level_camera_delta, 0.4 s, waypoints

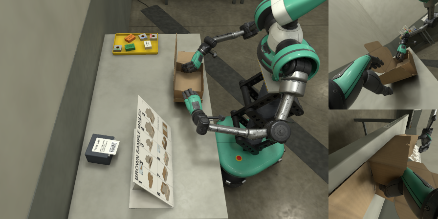R 126 1180 1285, -80 60 6, 0 10 -99, 0, tips 17 42 123, 22 55 126, 5 51 125, -12 47 121, -27 49 109. L 141 1083 938, -14 74 65, 15 67 -73, 80, tips 15 -1 125, 21 -96 126, 4 -96 125, -13 -98 122, -28 -98 106. Base. Camera 1208, 0 77 63, 100 0 0

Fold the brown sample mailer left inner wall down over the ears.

R500508501500499501501t503537477i497477488m500487493r501495498l500500500 L499548454500497500507t500505500i500499499m500498500r500500500l500500500 B500500500
